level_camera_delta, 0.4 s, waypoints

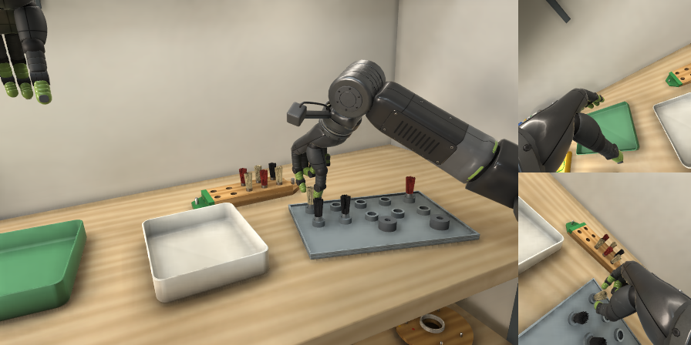R 80 267 642, 0 100 0, -49 0 87, 15, tips 15 25 125, 15 68 126, 6 43 74, -10 40 66, -21 39 59. L -279 34 460, 0 100 0, 57 0 -82, 96, tips 15 12 123, 21 -106 124, 4 -106 125, -13 -107 122, -28 -104 102. Camera 322, -2 33 94, 100 7 0

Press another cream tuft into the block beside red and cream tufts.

R500503500500500500496t500504500i500495500m500500500r500501499l500500500 L500500500500500500500
